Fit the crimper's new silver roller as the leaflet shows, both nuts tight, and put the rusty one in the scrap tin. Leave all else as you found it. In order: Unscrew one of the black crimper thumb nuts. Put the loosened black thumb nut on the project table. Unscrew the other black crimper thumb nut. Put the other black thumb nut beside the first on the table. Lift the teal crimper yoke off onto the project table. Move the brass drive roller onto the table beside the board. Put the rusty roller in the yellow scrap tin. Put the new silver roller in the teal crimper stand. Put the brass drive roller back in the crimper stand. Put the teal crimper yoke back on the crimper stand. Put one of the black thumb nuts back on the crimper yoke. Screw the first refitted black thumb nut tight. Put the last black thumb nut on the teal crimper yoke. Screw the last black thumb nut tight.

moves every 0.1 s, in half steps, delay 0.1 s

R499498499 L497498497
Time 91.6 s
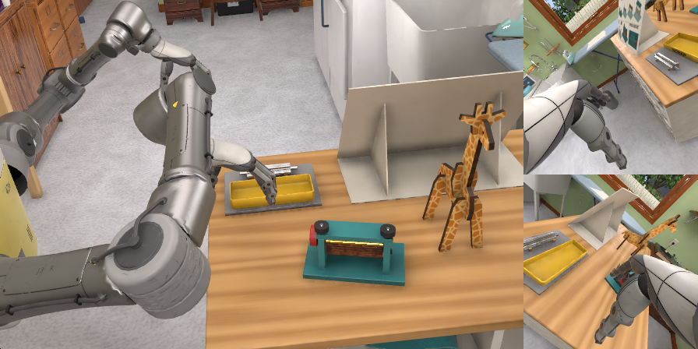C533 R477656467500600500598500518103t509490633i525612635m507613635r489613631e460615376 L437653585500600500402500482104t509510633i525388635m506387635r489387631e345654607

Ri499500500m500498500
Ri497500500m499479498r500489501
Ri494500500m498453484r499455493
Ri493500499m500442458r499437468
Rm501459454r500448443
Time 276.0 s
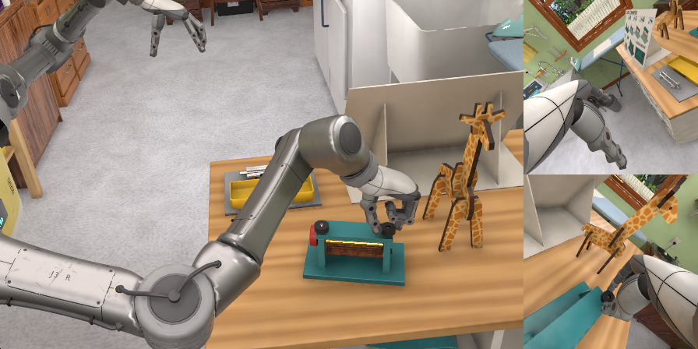C533 R546661445499600502598501518011t515531634i517570635m507547574r489543566e461637378 L437623585500600500402500482104t509510633i525388635m506387635r489387631e345625607

Rt500511497m500500497r500501497
Rt500511497m500500497r500501497
Rt501511497m500500497r500501498
R499498499500498500500t501510497m500501498
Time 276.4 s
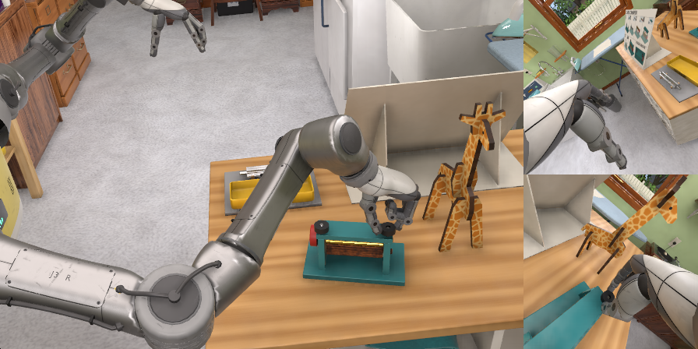C533 R546661445499600502598501518011t515531634i517570635m507547570r489544562e461637378 L437623585500600500402500482104t509510633i525388635m506387635r489387631e345625607

R499498499500478500500t501510497m500501498r500502499
R497496497500454500500t501511497
R497496497501440499500t501511497
R497496497501438499500t501511498
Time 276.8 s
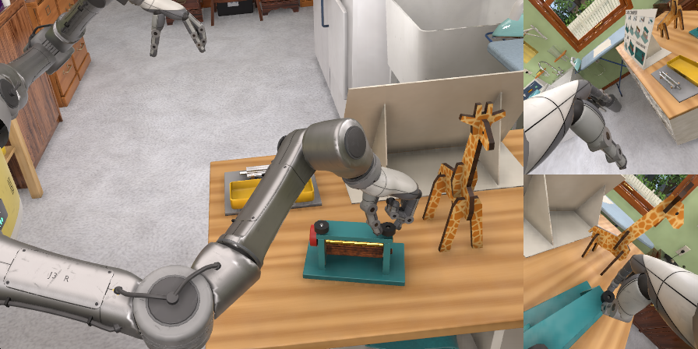C533 R546661445498600501592501539011t515531634i517570635m507548568r489546560e461635375 L437623585500600500402500482104t509510633i525388635m506387635r489387631e345625607

R499496496501438499500t501511498
R499496496500436500500t501511497
R499496496501436501500t501511497
R499496496503438500500t501511497
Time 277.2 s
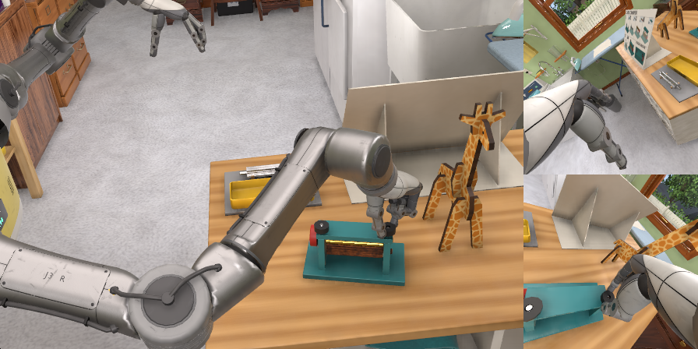C533 R546661445498600500564501577011t515531634i517569635m507548567r489547560e462631376 L437623585500600500402500482104t509510633i525388635m506387635r489387631e345625607

R497496497501440499500t501511497
R497496497501458499500t500511497i501489497
R497496497500482500500t500511497
R497498497t501511497
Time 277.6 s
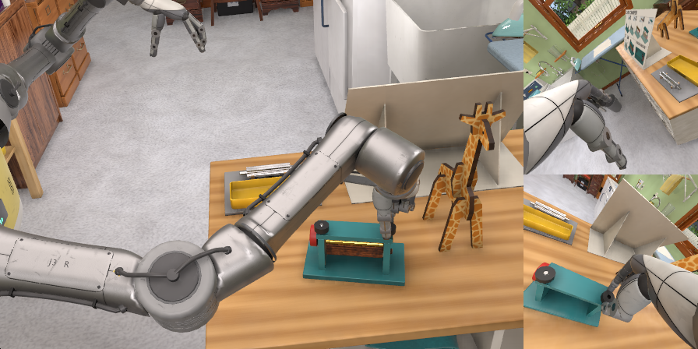C533 R546661445499600501534500594011t515531634i516569635m507548567r489547560e464627381 L437623585500600500402500482104t509510633i525388635m506387635r489387631e345625607

Rt501511497
R497498497500500500500t501511497
R497496497t501511497
Rt501511497
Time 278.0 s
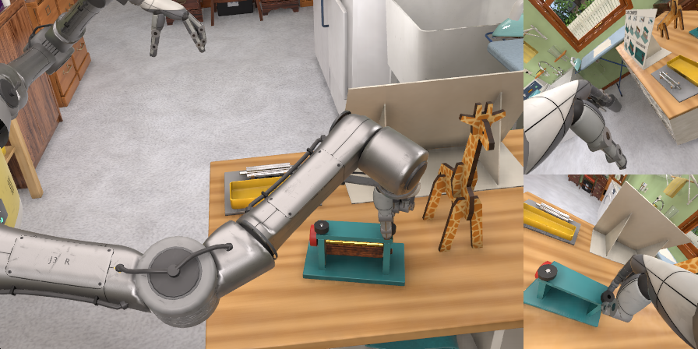C533 R546661445499600500533500594011t515531634i516570635m507548567r489547560e464627381 L437623585500600500402500482104t509510633i525388635m506387635r489387631e345625607

R499496499t501511497
R499496499t501511497
R499496499t501511497
R497496497t501511497
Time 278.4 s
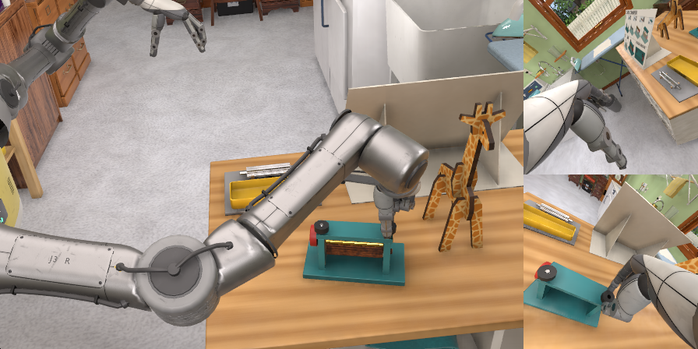C533 R546660445499600500533500594011t515531634i516569635m507548567r489547560e464627381 L437623585500600500402500482104t509510633i525388635m506387635r489387631e345625607

R497496497t501511497
R497496497t500511497
R499496499t500511497
R499494499t500511497
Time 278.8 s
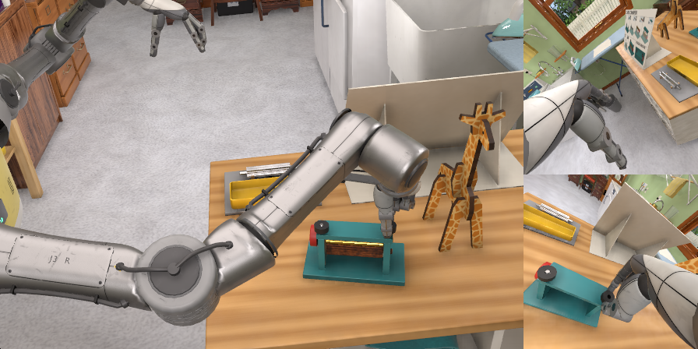C533 R546660445499600500533500594011t515531634i516569635m507548567r489547560e464627381 L437623585500600500402500482104t509510633i525388635m506387635r489387631e345625607

Rt500511497
R497496497t500511497
Rt500511497
Rt500511497
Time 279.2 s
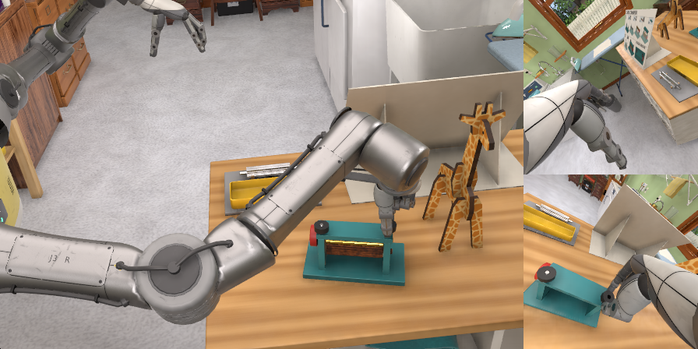C533 R546659445499600500533500594011t515531634i516569635m507548567r489547560e464626381 L437623585500600500402500482104t509510633i525388635m506387635r489387631e345625607

Rt500511497
Rt500511497
Rt500511497
Rt500511497
Rt500511497
Rt500513496i502486496m500500501
R497490497t502529490i505472489m500500502r500499502
R494478497t505545478i509457476
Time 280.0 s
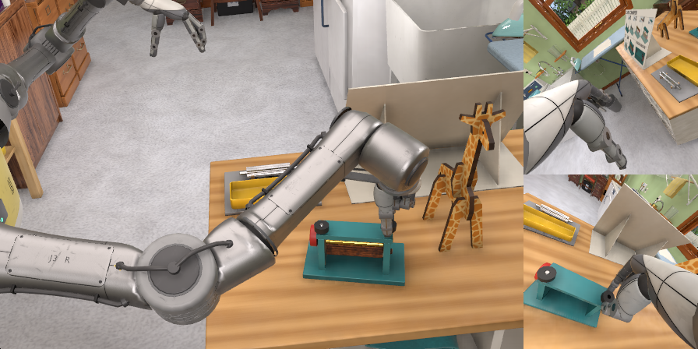C533 R546659445499600500533500594011t515531634i516569635m507548568r489546561e464626381 L437623585500600500402500482104t509510633i525388635m506387635r489387631e345625607

R494466497t507551471i511452469r500500501
R494460497t507550471i511451469m500500499r500501499
R486462492t506548472i511450468
R472472483t505542476i512444466
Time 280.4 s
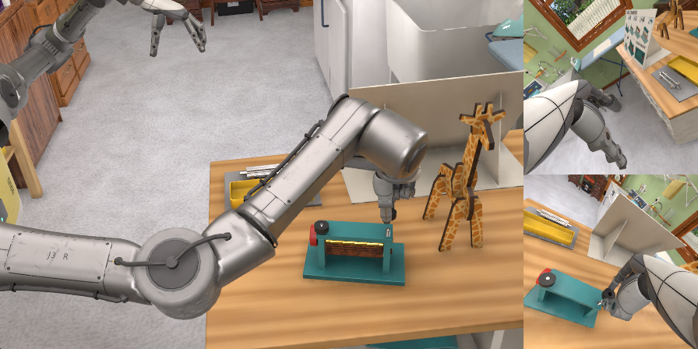C533 R544652445499600500533500594005t517541631i515577635m507548568r489547561e464623380 L437623586500600500402500482104t509510633i525388635m506387635r489387631e345625607

R456486473t503537479i513440464r500500499
R443496469t503535480
R439502467t503535480
R441504469500500500500t503536479
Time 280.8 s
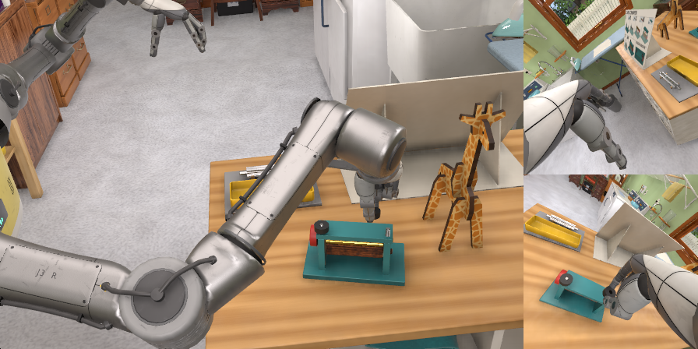C533 R534650439500600500533500594005t517542631i515578635m507548568r489547560e460628367 L437623585500600500402500482104t509510633i525388635m506387635r489387631e345625607

R439506470t503536479
R438506469501500501500t502536479
R438506469t502536480e470514442
R439508467t502536480
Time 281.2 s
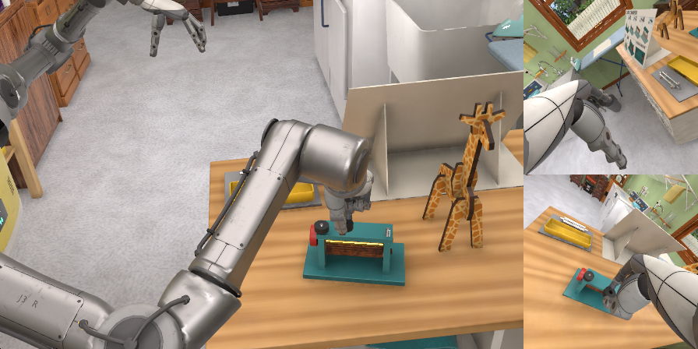C533 R522652433501600500533500594005t517542631i515578635m507548568r489547560e454632354 L437623585500600500402500482104t509510633i525388635m506387635r489387631e345625607

R445514473t502536480
R453522479t502536479i513440464
R466538486500500500500t502536479
R479554493t501536479
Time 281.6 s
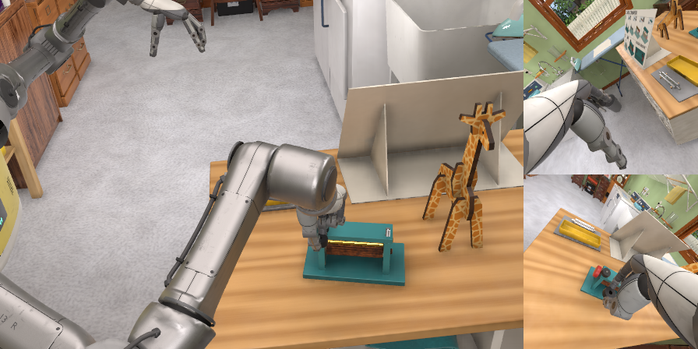C533 R512657429501600500534500594005t517541631i516577634m507548568r489547560e448636345 L437623585500600500402500482104t509510633i525388635m506387635r489387631e345625607

R484564499t501536479
R486566500t501536479
R487564499t501536479
R489560497t501536480
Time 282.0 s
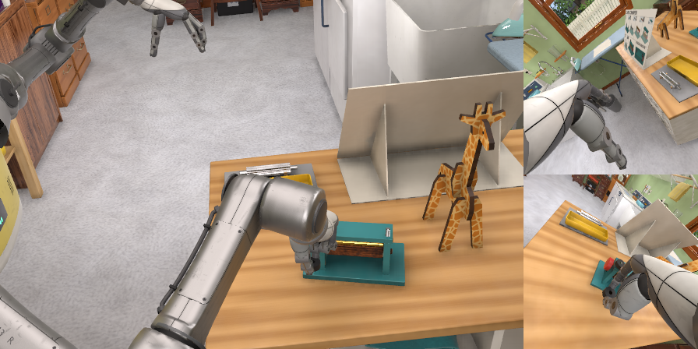C533 R509671429500600500534500594005t517541631i516577634m507548568r489547560e445644343 L437623585500600500402500482104t509510633i525388635m506387635r489387631e345625607

R489554497t500536480
R489550497t500536480
R490538496t500536480i512440464
R493526496t500536480
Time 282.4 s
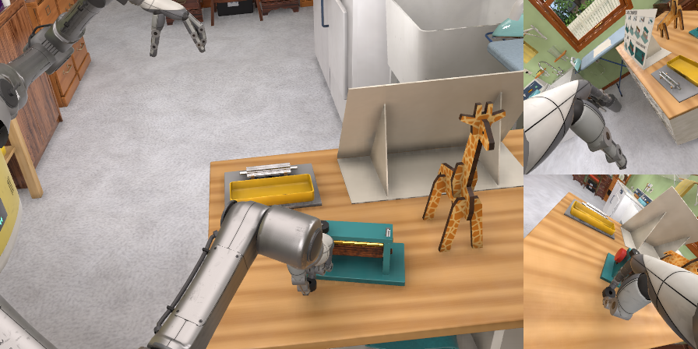C533 R507681428500600500533500594005t517541631i516577634m507548568r489547560e442649342 L437623585500600500402500482104t509510633i525388635m506387635r489387631e345625607

R494512497t500536480
R497504497t500536480
R499500499t500536480
Rt500536480
Rt499536480
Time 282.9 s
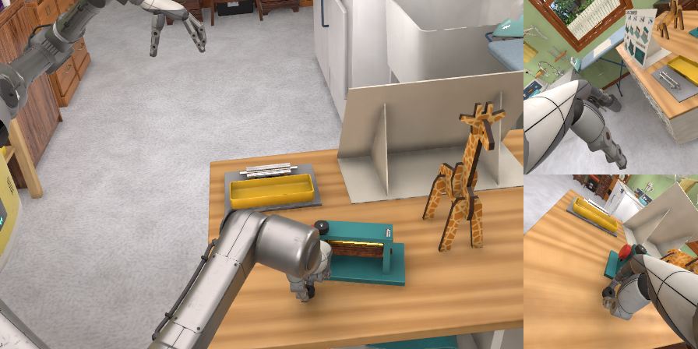C533 R507683428500600500533500594005t517541631i517577634m507548568r489547560e441650342 L437623585500600500402500482104t509510633i525388635m506387635r489387631e345625607

R500502500t499536480
R503508500t499536480
R503510500t499536480i511440463
R500508500t499536480
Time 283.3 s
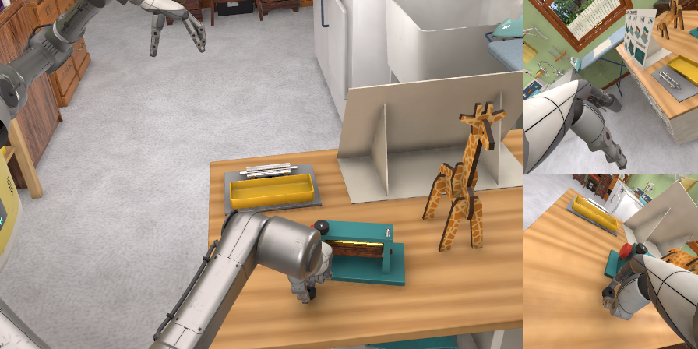C533 R508685429500600500534500594005t517541631i517577634m507548568r489547560e441651342 L437623585500600500402500482104t509510633i525388635m506387635r489387631e345625607

R499506499500500500500t499536480
R500504497t499536480
R501504499t499536480
Rt499536480
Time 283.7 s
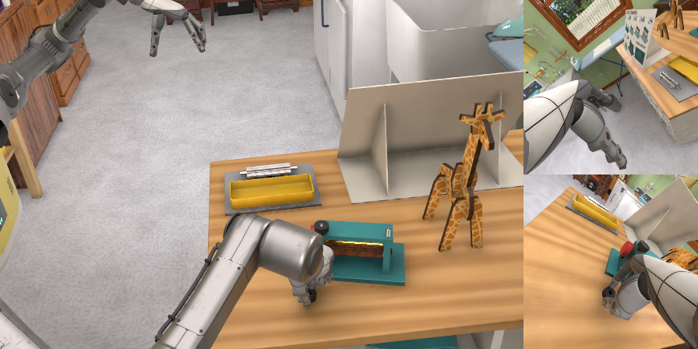C533 R508686429500600500533500594005t517540632i517576634m507548568r489547560e441651343 L437623585500600500402500482104t509510633i525388635m506387635r489387631e345625607

R499498499t499536480
Rt499536480
Rt498536480
Rt498536480
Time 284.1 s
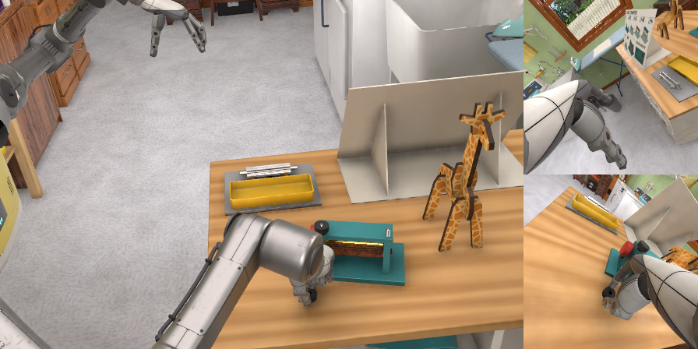C533 R508686429500600500534500594005t517540632i517576634m507548568r489547560e441651343 L437623585500600500402500482104t509510633i525388635m506387635r489387631e345625607

Rt498536480
Rt498536480
Rt498528486i508451477
Rt499510497i502482496
Rt500501500i500501500
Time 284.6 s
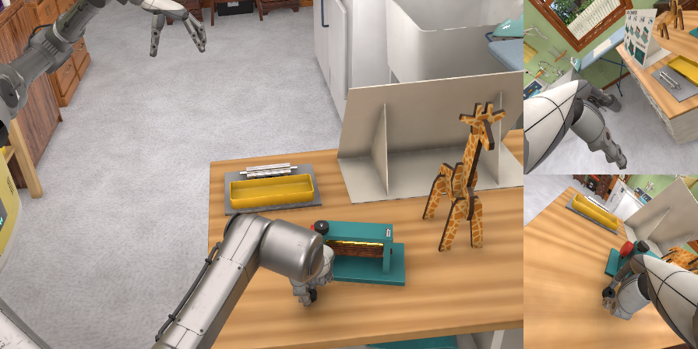C533 R508686429500600500534500594006t517539632i517575634m507548568r489547560e441651343 L437623585500600500402500482104t509510633i525388635m506387635r489387631e345625607

Rt501503499
Rt501503499i500504500
Rt500501499i500501500
Rt500498499i500502500
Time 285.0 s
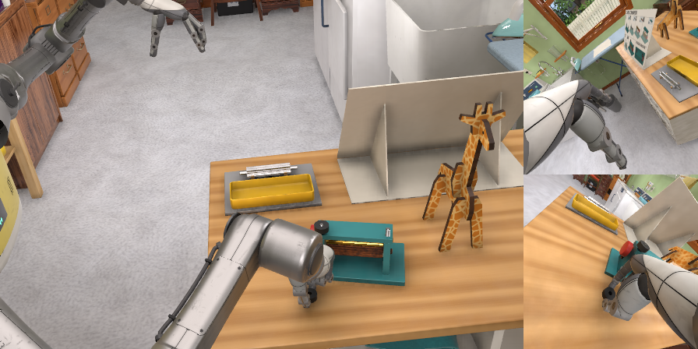C533 R508686429500600500534500594009t517537632i517579634m507548568r489547560e441651343 L437623585500600500402500482104t509510633i525388635m506387635r489387631e345625607

Rt499491500i500507500m500499504r500499503
Rt498485502i500509501m500499507r500499506
Rt498487502i500505501m500498508r500499506
Rm499500507r500499506
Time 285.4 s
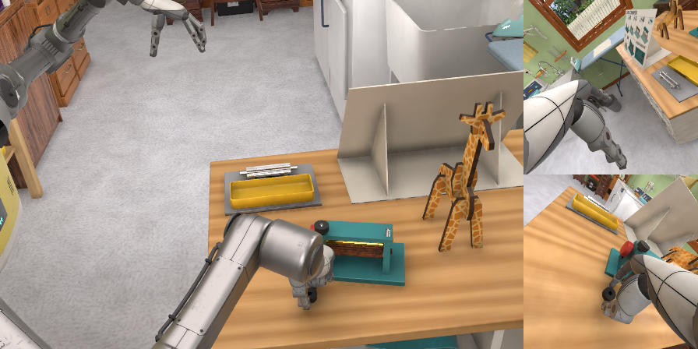C533 R508686429500600500534500594024t515526633i517586635m507547573r489545565e441651343 L437623585500600500402500482104t509510633i525388635m506387635r489387631e345625607

Rt500497500i500498500m499500505r500498505
Rt500498500i500498500
Ri500497500r500499502
Rm500500501r500500501
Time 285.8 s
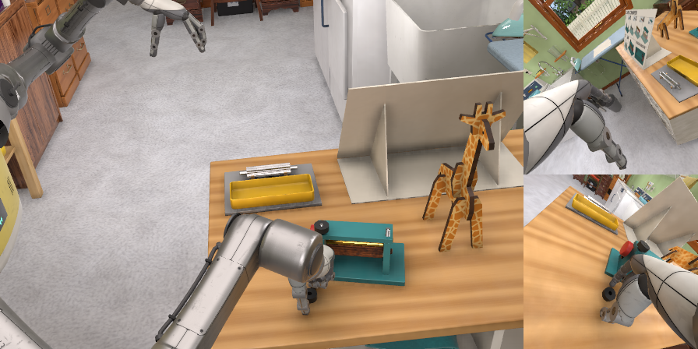C533 R508686429500600500534500594028t514521634i517584635m506547580r489543571e441651343 L437623585500600500402500482104t509510633i525388635m506387635r489387631e345625607

Ri500497500
R499488499
R499478496i500498500
R500464497
R500456500
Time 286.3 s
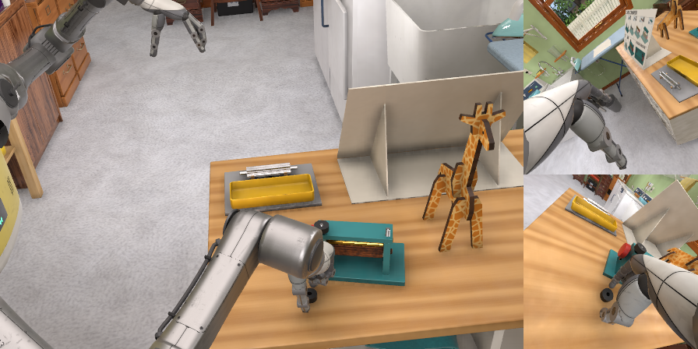C533 R508682428500600500534500594027t514521634i517581635m506547580r489544571e442649343 L437623585500600500402500482104t509510633i525388635m506387635r489387631e345625607

R500448500
R500440500
R500434500
R497432500
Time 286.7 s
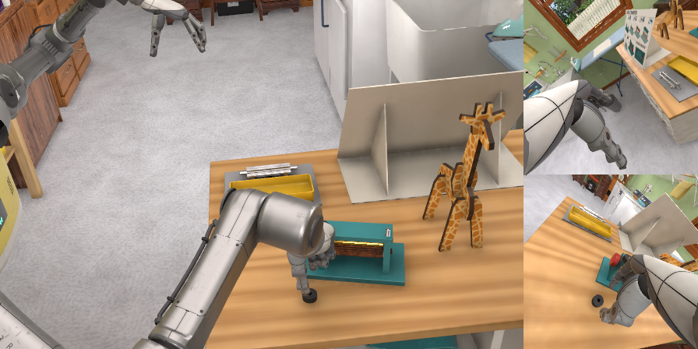C533 R508670429500600500533500594027t514521634i517581635m506547580r489544571e444643343 L437623585500600500402500482104t509510633i525388635m506387635r489387631e345625607

R496434499
R497434500
R501442507
R506456520
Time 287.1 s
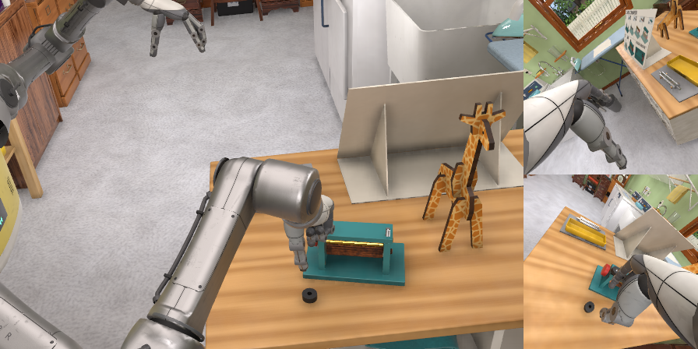C533 R508657430500600500534500594027t514521634i517581635m506547580r489544571e447637344 L437623585500600500402500482104t509510633i525388635m506387635r489387631e345625607

R513474535
R517486551
R520496559
R518498561500500500500
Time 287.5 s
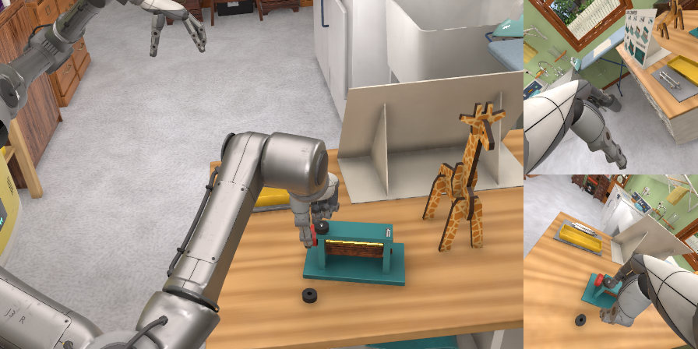C533 R512653440500600500533500594027t514521634i517581635m506547580r489544571e453635353 L437623585500600500402500482104t509510633i525388635m506387635r489387631e345624607

R517500557
R516504547
R510518530
R504528513
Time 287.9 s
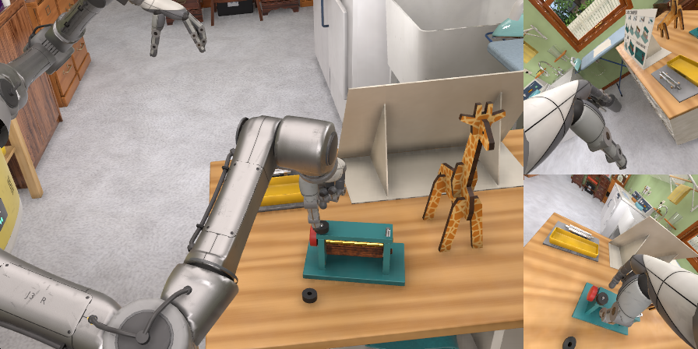C533 R516655450499600499533501594027t514521634i517581635m506547580r489544571e457635362 L437623586500600500402500482104t509510633i525388635m506387635r489387631e345625607

R499530501
R497524497
hold
hold
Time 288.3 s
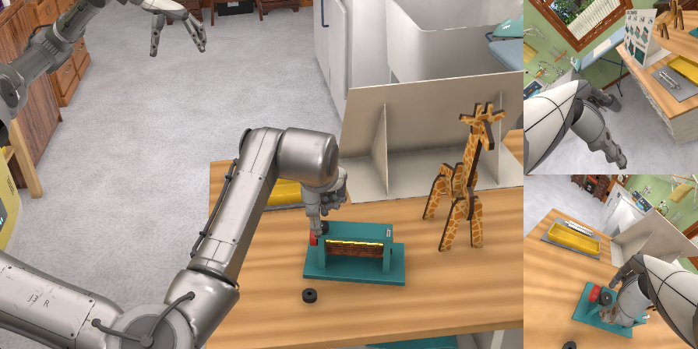C533 R516660450499600500533500594027t514521634i517581635m506547580r489544571e457638362 L437623585500600500402500482104t509510633i525388635m506387635r489387631e345625607

R499498499
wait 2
R499500496
R500504497
R500506497
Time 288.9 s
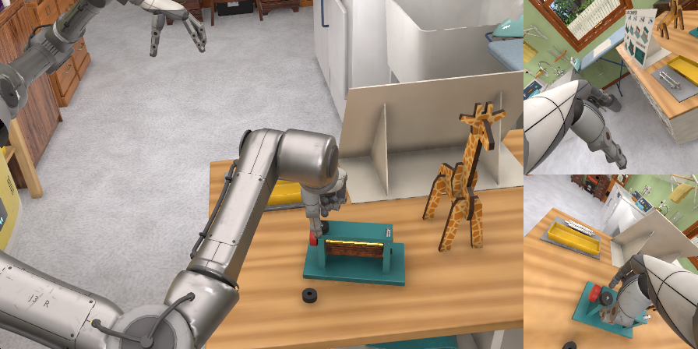C533 R516661450500600500533500594027t514521634i517581635m506547580r489544571e457638362 L437623585500600500402500482104t509510633i525388635m506387635r489387631e345625607

R499508499
R499506499
R500504500
hold
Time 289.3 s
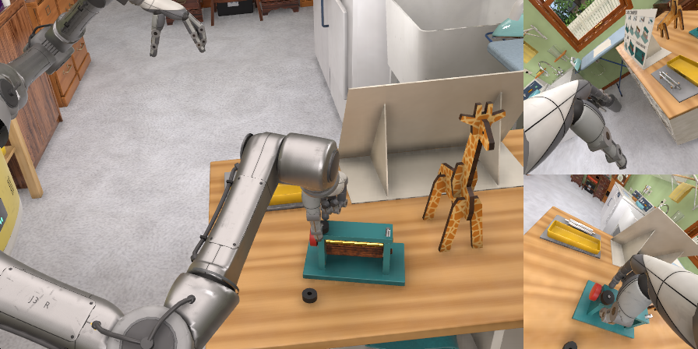C533 R516662450500600500533500594027t514521634i517581635m506547580r489544571e456639362 L437623585500600500402500482104t509510633i525388635m506387635r489387631e345625607

hold
R497498497
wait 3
Rt500502500i499497500
Rt500503501i499496500
Ri500495500
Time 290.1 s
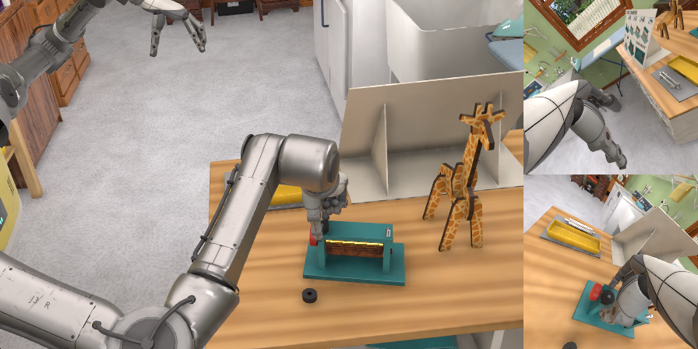C533 R516663451500600500533500594024t514522634i516579635m507547580r489544571e456639362 L437623585500600500402500482104t509510633i525388635m506387635r489387631e345625607

Rt500504500i500495500
Rt501505500i500495500
Rt501505500i500495500
Rt501504500i500495500
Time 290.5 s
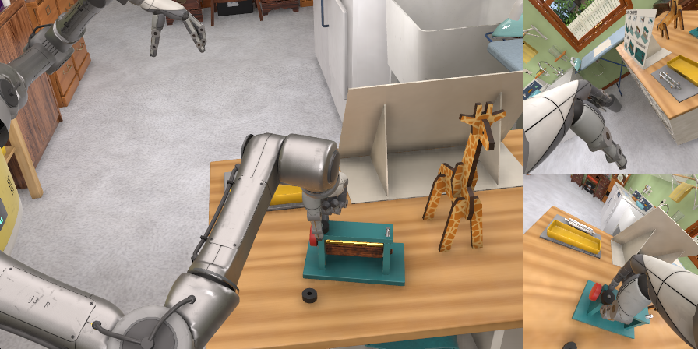C533 R516663451500600500533500594016t515527634i516574636m507547580r489544571e456639362 L437623585500600500402500482104t509510633i525388635m506387635r489387631e345625607

Rt501504500i500495500
Rt501505500i500495500
Rt500499500i500494500
Rt500505499i500495499
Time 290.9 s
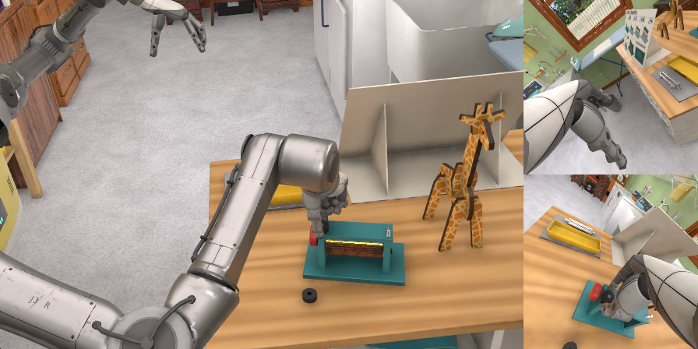C533 R516663451500600500533500594013t515529635i516569636m507547580r489544571e456639362 L437623585500600500402500482104t509510633i525388635m506387635r489387631e345625607

Rt501510497i502490496m500500497r500500497
Rt501515496i502486495
Rt501515496m500500496r500500497
Rt501515496i502486496m500500497r500500497
Rt501514496m500500497r500500497
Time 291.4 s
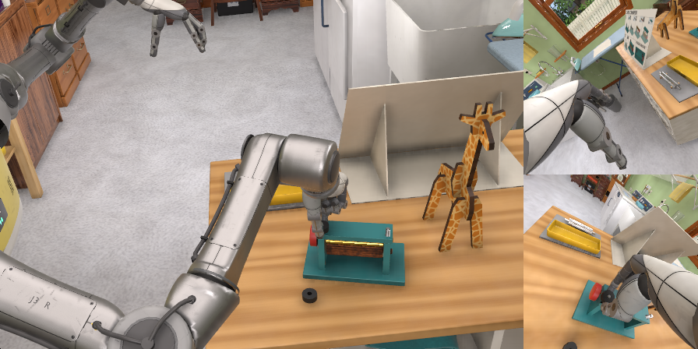C533 R516663451500600500534500594011t515530634i516569635m507547576r489544567e456639362 L437623585500600500402500482104t509510633i525388635m506387635r489387631e345625607

Rt501514496m500500497r500500497
Rt501514496m500500497r500501497
Rt501514497m500500497r500501497
Rt501514497m500500497r500501497
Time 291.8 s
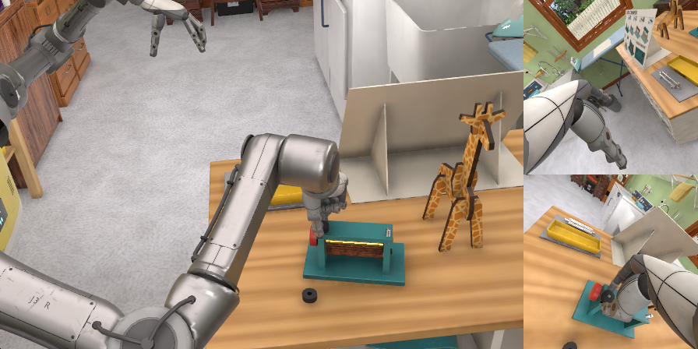C533 R516663451500600500534500594011t515531634i517569635m507547572r489544563e456639362 L437623585500600500402500482104t509510633i525388635m506387635r489387631e345625607

Rt501514497m500500497
Rt501514496m500501497r500501498
Rt501514496
Rt501514496m500501498r500502499
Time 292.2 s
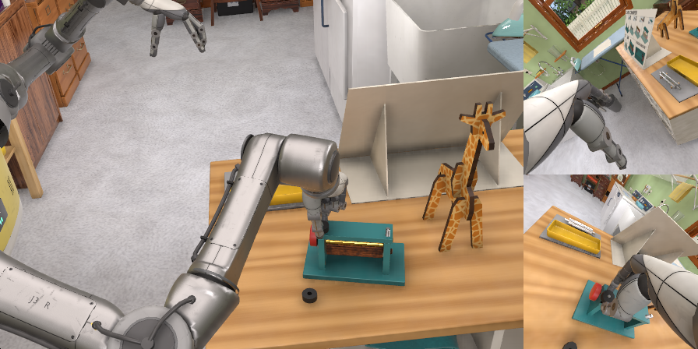C533 R516663451500600500534500594011t515531634i517569635m507548568r489546560e456639362 L437623585500600500402500482104t509510633i525388635m506387635r489387631e345625607

Rt501514496m500501499
Rt501514496
Rt501514496
R499498499500498500500t501514496
R499498499500486500500t501514496
R499498499500474500500t501514496
R499498499500470500500t501514496
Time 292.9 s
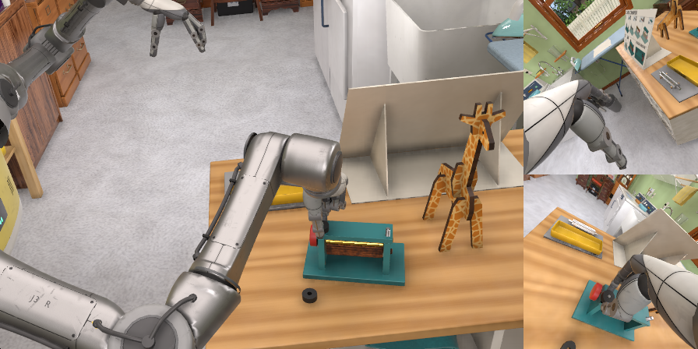C533 R516663451500600500524501597012t515531634i517569635m507549567r489547560e457638364 L437623585500600500402500482104t509510633i525388635m506387635r489387631e345625607

R497498497500468500500t501514496
R497498497500468500500t501514496
R499498499500468500500t501514496
R499498499500468500500t501514496
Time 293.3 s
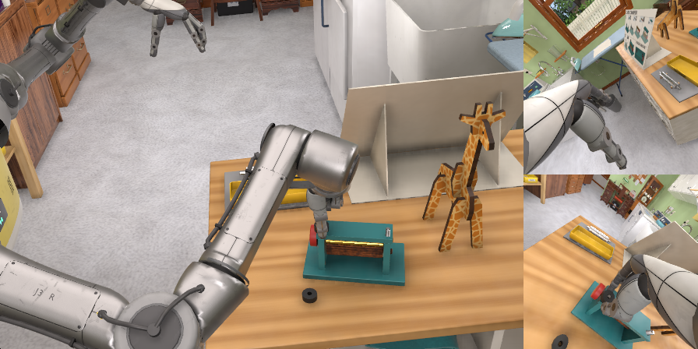C533 R516663451500600500501500600012t515530634i517569635m507549567r489547560e459636367 L437623585500600500402500482104t509510633i525388635m506387635r489387631e345625607

R497498497500470500500t501514496
R497498497500470500500t501514496
R499498499500468500500t501514497
R499498499500468500500t501514497
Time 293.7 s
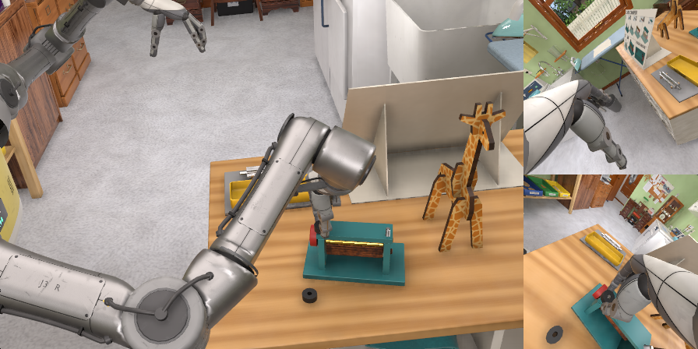C533 R516663451500600500478500598012t515531634i517569635m507549567r489547560e461634372 L437623585500600500402500482104t509510633i525388635m506387635r489387631e345625607

R499498499500470500500t501514497
R497498497500470500500t501515496
R497498497500468500500t501514496
R499498499499468501500t501514496
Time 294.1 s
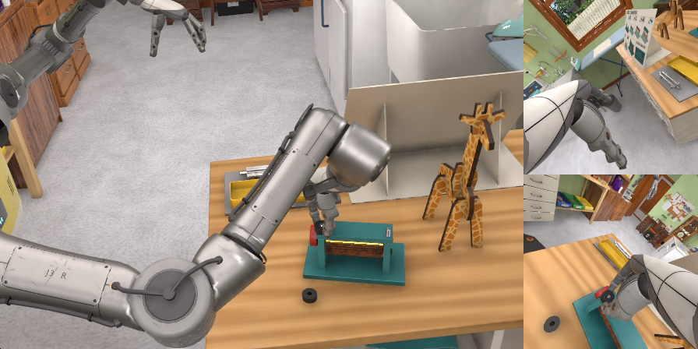C533 R516663451500600500457500590012t515531634i517569635m507549567r489547560e463631378 L437623585500600500402500482104t509510633i525388635m506387635r489387631e345625607

R499498499499468501500t501514496
R499498499500468500500t501514496
R497498497500472500500t501514496
R497498497500482500500t501514496
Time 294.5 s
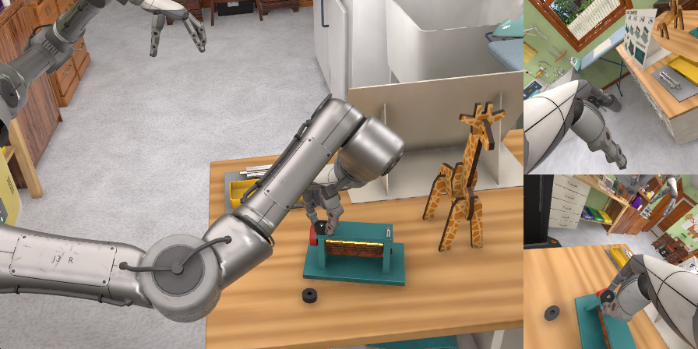C533 R516663451500600500437500578012t515531634i517569635m507549567r489547560e464628386 L437623585500600500402500482104t509510633i525388635m506387635r489387631e345625607

Rt501514496
Rt501514496
Rt501514497
Rt501510497i502489497
Rt500504499i500496499
Rt500499500i500501500
hold
